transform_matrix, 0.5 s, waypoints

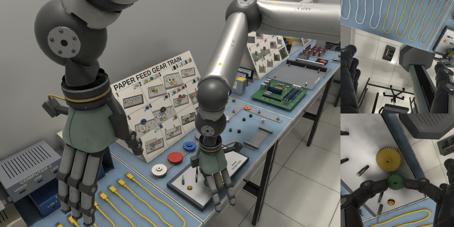R 404 50 840, -1 -6 -100, -78 62 -3, 22, tips 0 -23 130, 23 82 143, 0 17 130, -23 83 143. L 474 341 1121, 0 0 -100, 0 -100 0, 126, tips 0 76 145, 23 -74 147, 0 -74 147, -23 -74 147. Base. Camera 233 533 1426, 44 -71 -55, -87 -49 -5
right matrix: -0.621 -0.784 -0.012 0.404 -0.782 0.621 -0.061 0.050 0.055 -0.029 -0.998 0.840; gripper: 0.022; thumb: 0.000 -0.023 0.130; index: 0.023 0.082 0.143; middle: 0.000 0.017 0.130; ring: -0.023 0.083 0.143
left matrix: 1.000 0.000 -0.002 0.474 0.000 -1.000 -0.002 0.341 -0.002 0.002 -1.000 1.121; gripper: 0.126; thumb: 0.000 0.076 0.145; index: 0.023 -0.074 0.147; middle: 0.000 -0.074 0.147; ring: -0.023 -0.074 0.147
base: 0.000 0.000 0.000

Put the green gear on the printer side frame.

right matrix: -0.621 -0.784 -0.012 0.403 -0.782 0.621 -0.061 0.049 0.055 -0.029 -0.998 0.836; gripper: 0.007; thumb: 0.000 -0.019 0.127; index: 0.023 0.083 0.143; middle: 0.000 0.012 0.128; ring: -0.023 0.083 0.142
left matrix: 1.000 0.000 -0.002 0.474 0.000 -1.000 -0.001 0.342 -0.002 0.001 -1.000 1.121
